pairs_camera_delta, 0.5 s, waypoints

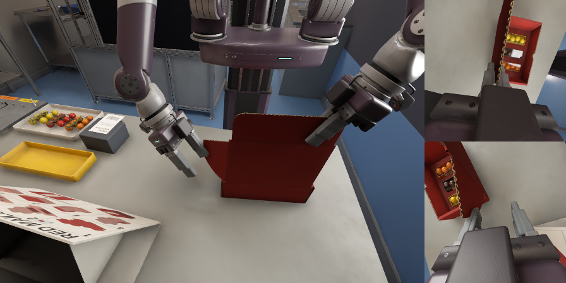R -39 50 473, 54 75 38, -38 62 -69, 59. L 213 -9 403, -42 64 64, 8 -68 73, 7. Base. Camera 527, 0 -74 -68

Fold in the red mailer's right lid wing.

R: position x=+51 y=-12 z=+13 rotation rx=+0.4 ry=-5.9 rz=-6.0 grip=+1 | L: position x=-3 y=+0 z=+1 rotation rx=+0.0 ry=+0.0 rz=+0.0 grip=-7 | base forward=+0 left=+0 turn_left=+0.0
